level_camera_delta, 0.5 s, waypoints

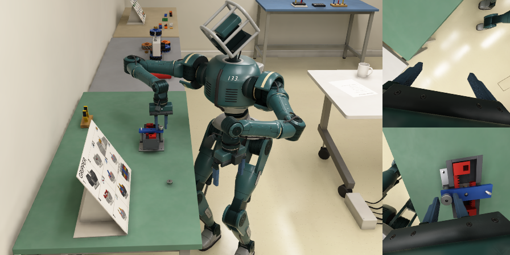R -136 941 1800, 0 100 0, -99 0 -14, 33. L 148 873 1274, 0 100 0, 80 0 60, 110. Base. Camera 1046, 1 46 89, 100 -1 0

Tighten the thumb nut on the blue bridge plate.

R500499499500375499500 L500500500500501500500 B500500500
